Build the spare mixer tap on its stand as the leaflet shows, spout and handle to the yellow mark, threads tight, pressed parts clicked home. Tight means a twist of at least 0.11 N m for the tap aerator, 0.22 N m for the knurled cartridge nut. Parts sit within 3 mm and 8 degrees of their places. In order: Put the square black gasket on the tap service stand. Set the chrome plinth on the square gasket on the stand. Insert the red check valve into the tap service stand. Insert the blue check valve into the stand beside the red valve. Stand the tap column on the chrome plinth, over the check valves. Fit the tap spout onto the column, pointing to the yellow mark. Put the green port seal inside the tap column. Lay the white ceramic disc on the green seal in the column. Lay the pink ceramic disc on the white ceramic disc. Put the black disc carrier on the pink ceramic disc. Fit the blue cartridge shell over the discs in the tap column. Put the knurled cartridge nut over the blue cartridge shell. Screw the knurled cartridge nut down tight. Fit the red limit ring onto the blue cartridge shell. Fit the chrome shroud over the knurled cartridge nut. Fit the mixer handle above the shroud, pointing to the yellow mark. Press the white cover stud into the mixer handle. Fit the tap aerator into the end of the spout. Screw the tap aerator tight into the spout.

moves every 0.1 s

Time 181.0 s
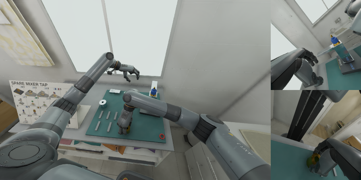C543 R486635308500600499450499413035t517521623i526571625m506573624r487541561e568581284 L494594384534594505407535488047t517485624i526422625m506422625r487459566e417581305 E515543

R501489500r500501497
R504480504501501500500
R509472509500504500500
R515463516500507500500e514483504
R522455523500510500500r500501499e519478504
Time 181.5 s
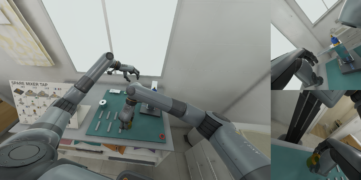C543 R489623312500600500445500416035t517521623i526571625m506573624r487541557e572576285 L494594384534594505407535488047t517485624i526422625m506422625r487459566e417581305 E515543

R527451527500511500500
R528450528499512500500
R528450528499512500500
R528450528500512500500
R528450529500512500500
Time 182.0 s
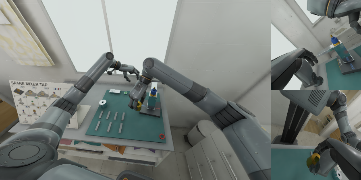C543 R504596327499600500428499430035t517521623i526571625m506573624r486542556e581564286 L494594384534594505407535488047t517485624i526422625m506422625r487459566e417581305 E515543

R529450529500513500500e508471503
R532456532500514500500
R536467536500516500500
R537483537500516500500
R535503533500515499500
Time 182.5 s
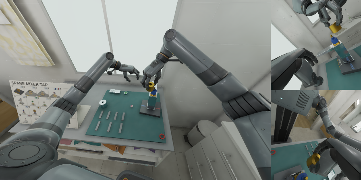C543 R522577346499600499412499452035t517521623i526571625m506573624r486542556e584552287 L494594384534594505407535488047t517485624i526422625m506422625r487459566e417581305 E515543

R525517524500511499500
R512523511
R503518502501501500500
R499509499
hold
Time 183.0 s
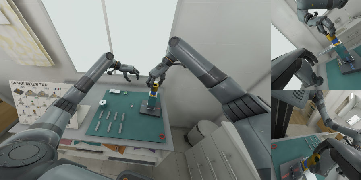C543 R529585352499600499408499461035t517521623i526571625m506573624r486542556e585555286 L494595384534594505407535488047t517485624i526422625m506422625r487459566e417581305 E515543

hold
hold
R500499499500500499500
R499499497
R499499497500500499500
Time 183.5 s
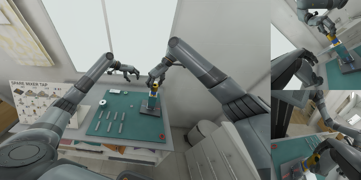C543 R529585351500600499408500461035t517521623i526571625m506573624r486542556e585555286 L494595384534594505407535488047t517485624i526422625m506422625r487459566e417581305 E515543

R499500497500500499500
hold
R500500499
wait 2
Rt501523494
hold
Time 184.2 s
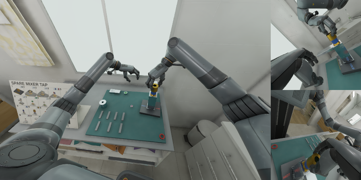C543 R529586351501600499408501461035t517521623i526571625m506573624r486542556e585556286 L494595384534594505407535488047t517485624i526422625m506422625r487459566e417581305 E515543

hold
hold
R501499500
R501500500499500501500
R500503500
R500505499e502500499
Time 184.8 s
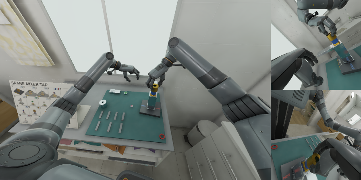C543 R529586351500600499408499461035t516521623i526571625m506573624r486542556e585556286 L494595384534594505407535488047t517485624i526422625m506422625r487459566e417581305 E515543

R500505499
R500504500
R500504500
R500505499
R500505499
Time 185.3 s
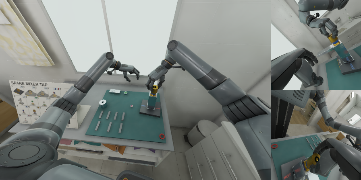C543 R529589351500600498408499461035t516521623i526571625m506573624r486542556e586557286 L494594384534594505407535488047t517485624i526422625m506422625r487459566e417581305 E515543

R500504500
R500504500
R500505499
R500505499
R500504500
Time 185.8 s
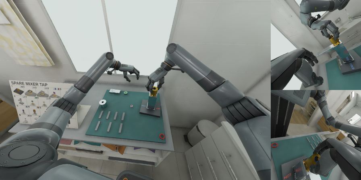C543 R529592350500600499408500461035t516521623i526571625m506573624r486542556e586558285 L494594384534594505407535488047t517485624i526422625m506422625r487459566e417581305 E515543

R500504500
R500504499
hold
hold
R500500500500518500500t503527493i499487497m500486496
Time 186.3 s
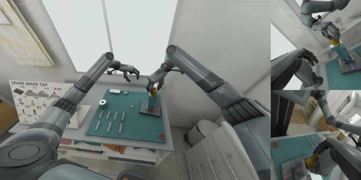C543 R529593350500600499408500461034t516521623i526571625m506573624r486542556e586559285 L494594384534594505407535488047t517485624i526422625m506422625r487459566e417581305 E515543

R499500500500537499500t504529491i499485496
R500500499500546500500m500485495e537508474
R500500500501550500500t504530491
R499500501501553500500
R499501500500553500500t503529491
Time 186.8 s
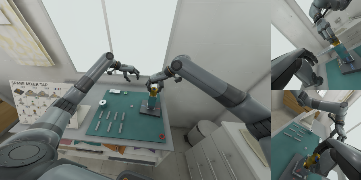C543 R528594351501600499409501542034t517521623i526571625m506573624r486542556e602562273 L494594384534594505407535488047t517485624i526422625m506422625r487459566e417581305 E515543

R500501500500553500500
R500501501501553500500
R500501501501553500500
R500501502500553499500
R501501502500553499500
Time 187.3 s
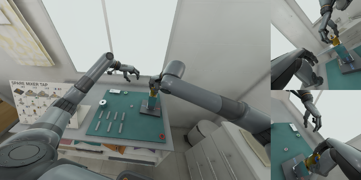C543 R528594352499600499485501599034t517521623i526571625m506573624r486542556e602564273 L494594384534594505407535488047t517485624i526422625m506422625r487459566e417581306 E515543

R501501502500553499500
R502501501500550499500
R502500501500543499500
R502500500500525498500
R501500500500509498500
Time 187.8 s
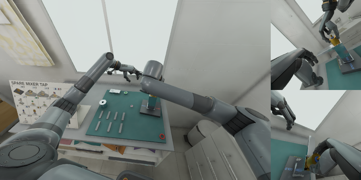C543 R528594352500600500560500580034t517521623i526571625m506573624r486542556e588567282 L494595384534594505407535488047t517485624i526422625m506422625r487459566e417581305 E515543

hold
R501500499500500500500
hold
hold
R501501500500498500500t503522494i499489497m500488496
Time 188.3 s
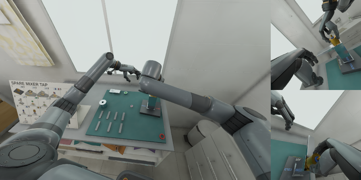C543 R528594352500600500561500579034t517521623i526571625m506573624r486542556e587567283 L494595384534594505407535488047t517485624i526422625m506422625r487459566e417581305 E515543

R501501500500497500500t501508499i500496499m500496499
R501501499500497500500t500499500i500501500m500501500
R501501500500495500500t499499500i500501500m500502500e506496498
R500501500499482500500t499499500i500502500m500502500
R500500499499466500500t499498500i500502500m500502500
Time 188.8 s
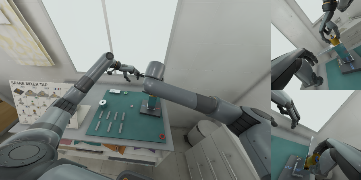C543 R528594352501600499543501590039t517519624i526573625m506575624r486542556e591565281 L494595384535594505407535488047t517485624i526422625m506422625r487459566e417581305 E515543

R500500498500455501500t499494500i501506500m500505500r500499502
R501499498500450501500t499493500i501506500m500505500r500499505
R501499498500449501500m500503500r500499505e527493479
R500498499500448501500t500499500r500499505
R500499499500448501500r500499505
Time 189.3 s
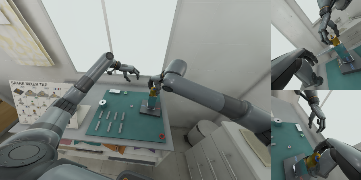C543 R528594351501600498453502588051t516512624i526579625m506580624r487541562e604563271 L494594384534594505407535488047t517485624i526422625m506422625r487459566e417581305 E515543

R500499499500448501500t501502500r500499505
R501498499500449502500
R500498500500449502500
R500498500500448501500
R500498500500448501500
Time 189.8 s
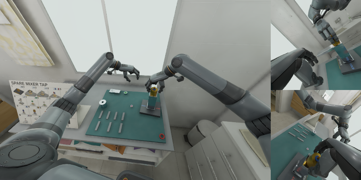C543 R529594351501600499401501513049t517514624i526579625m506580624r487540566e600560275 L494594384534594505407535488047t517485624i526422625m506422625r487459566e417581305 E515543

R500499500499448501500
R500499500499448500500
R499498499500452500500
R499498499500459500500
R499499499499475500500
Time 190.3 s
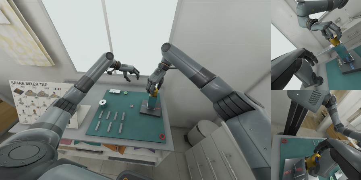C543 R529594351500600499424499435049t517514624i526579625m506580624r487540566e579555289 L494594384534594505407535488047t517485624i526422625m506422625r487459566e417581305 E515543

hold
R500499500500498500500
hold
hold
hold
